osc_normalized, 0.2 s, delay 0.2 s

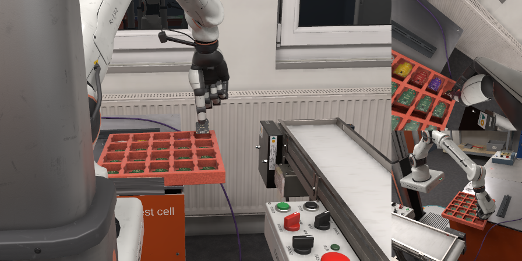R 698 -243 822, -38 0 -92, 92 -10 -38, 0, tips 22 56 177, 23 75 179, 9 62 97, -14 59 86, -31 57 78. Base. Camera -534 -179 1190, 95 -3 -31, -4 -100 -2

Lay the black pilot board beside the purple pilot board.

[-0.013, 0.000, -0.050, 0.000, 0.000, 0.000, 1.00, 0.000, 0.000, 0.000, 0.000, 0.000, 0.000, 0.000, 0.000, 0.000, 0.000, 0.000, 0.000, 0.000, 0.000, 0.000, 0.000, 0.000, 0.000]
